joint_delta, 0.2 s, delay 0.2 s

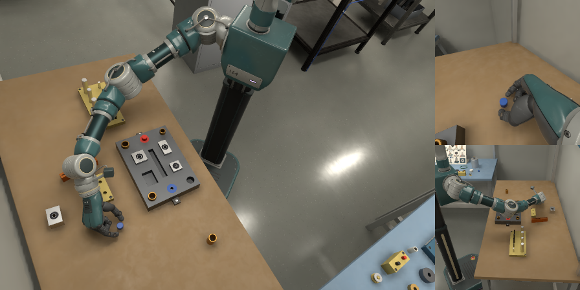R joints 58 33 -59 50 106 -50 -8, 698 -135 26, -17 61 -78, 97 25 -1, 20, tips 16 23 124, 15 71 125, 7 44 71, -10 40 65, -21 39 59. Torso joints 729. Base. Camera 934 80 980, -58 -4 -81, -37 91 21

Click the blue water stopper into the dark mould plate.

R510509503507498488510499t500500500i500499500m500499502r500501502l500500501 B500500500
